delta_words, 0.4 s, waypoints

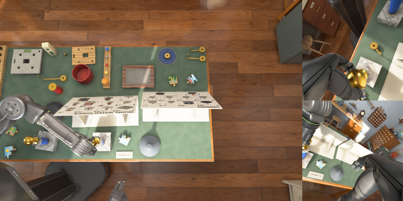R -145 918 -210, 0 100 0, 40 0 92, 72, tips 13 -4 105, 20 81 106, 6 82 105, -8 34 55, -18 33 50. L -305 1095 -1, 23 85 48, 36 -53 77, 42, tips 14 -11 105, 20 -65 105, 5 -65 105, -9 -35 47, -18 -35 43. Base. Camera 2115, 0 98 20, 100 0 0

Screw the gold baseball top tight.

R right 0 close 1t500500500i500500500m500499500r500500500l500500500 L left 2 away 2 cw 62 close 15t499477495i499511498m500511497r500499500l500500500
